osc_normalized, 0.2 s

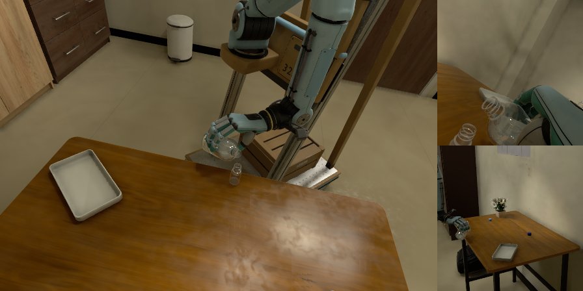R 562 261 72, 67 -3 -75, 71 -30 64, 48, tips 15 14 124, 21 76 125, 4 78 125, -13 81 122, -28 77 109. Camera 880 635 576, -45 -55 -71, -83 55 10

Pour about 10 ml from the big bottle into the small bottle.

[0.000, -0.006, -0.026, -0.048, 0.001, 0.000, 0.30, 0.000, 0.000, 0.000, 0.000, 0.000, 0.000, 0.000, 0.000, 0.000, 0.000, 0.000, 0.000, 0.000, 0.000, 0.000]
